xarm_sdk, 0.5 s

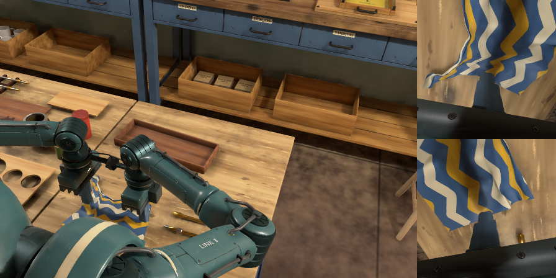R 430 -78 30, 0 0 -100, 100 0 0, 0. L 430 82 31, 1 -1 -100, -100 -1 -1, 0. Base. Camera -148 -415 816, 74 23 -63, 33 -94 4
right.set_servo_cartesian([430.0, -77.8, 29.6, 180.0, -0.2, 90.1])
right.set_gripper_position(0)
left.set_servo_cartesian([429.7, 82.1, 31.1, -179.5, -0.4, -89.4])
left.set_gripper_position(0)
base.move(0.0, 0.0, 0.0)

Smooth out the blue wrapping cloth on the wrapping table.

right.set_servo_cartesian([427.5, -81.8, 17.1, 179.9, -0.3, 90.1])
left.set_servo_cartesian([428.1, 86.9, 19.3, -179.5, -0.4, -89.4])
base.move(0.0, -0.2, 0.0)
